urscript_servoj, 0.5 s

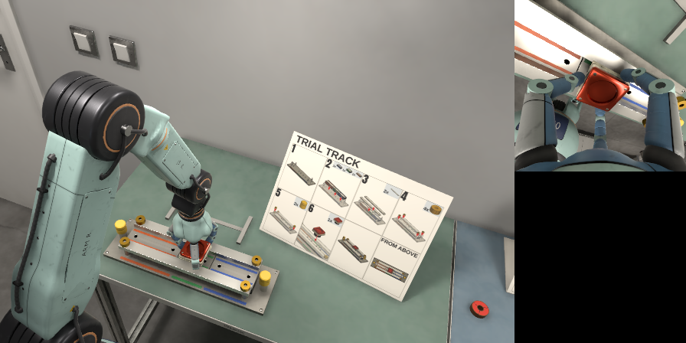R joints 10 20 129 2 26 79, 361 -64 77, 0 0 -100, -1 -100 0, 62, tips 0 -34 145, 36 21 146, -36 21 147. Torso joints 312. Base. Camera -194 -376 1011, 67 20 -71, 34 -94 6
servoj([0.1724, 0.3556, 2.2545, 0.0340, 0.4466, 1.3749])
rq_move(144)
set_thumb([0.000, -0.034, 0.145])
set_index([0.036, 0.021, 0.146])
set_middle([-0.036, 0.021, 0.147])
set_torso([0.312])
set_base([0.000, 0.000, 0.0000])

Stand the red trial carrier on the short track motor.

servoj([0.1719, 0.3561, 2.2573, 0.0391, 0.4441, 1.3710])
rq_move(98)
set_thumb([0.000, -0.050, 0.146])
set_index([0.048, 0.028, 0.146])
set_middle([-0.048, 0.028, 0.147])
set_base([0.000, 0.000, -0.0004])
